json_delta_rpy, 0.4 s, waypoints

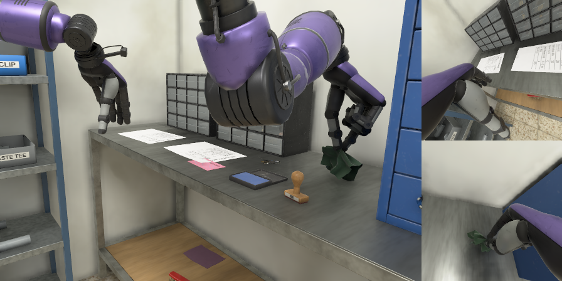R 632 -788 993, -3 14 -99, 18 -97 -15, 0, tips 27 73 216, 30 94 218, 12 79 110, -18 75 98, -39 74 89. L 764 -24 1009, 0 0 -100, -100 0 0, 168, tips 26 19 216, 37 -182 218, 7 -183 219, -22 -184 213, -49 -181 180. Camera -349 -502 1207, 97 11 -22, 11 -99 1

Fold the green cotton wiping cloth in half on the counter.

{"right": {"position": {"x": 0.1, "y": 1.0, "z": 8.5}, "rotation": {"roll": 0.3, "pitch": 0.2, "yaw": 0.0}, "thumb": {"thumb_x": 2.1, "thumb_y": 15.4, "thumb_z": -5.7}, "index": {"index_x": 1.9, "index_y": -15.6, "index_z": -6.4}, "middle": {"middle_x": -0.1, "middle_y": -0.1, "middle_z": 0.6}, "ring": {"ring_x": -0.4, "ring_y": 0.7, "ring_z": -0.8}, "little": {"little_x": 1.0, "little_y": -0.8, "little_z": 0.4}}, "left": {"position": {"x": 0.1, "y": 0.1, "z": -0.2}}}
